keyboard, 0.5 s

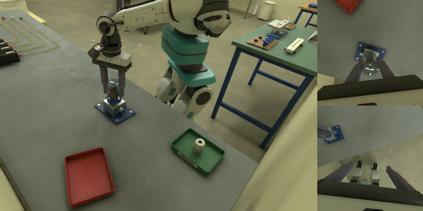R -135 313 946, 0 100 0, -36 0 93, 128. L -129 471 621, 0 100 1, -95 0 31, 54. Base. Camera 1417, 6 64 76, 100 -10 0

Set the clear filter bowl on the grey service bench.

L> r38 s1 e5 x12
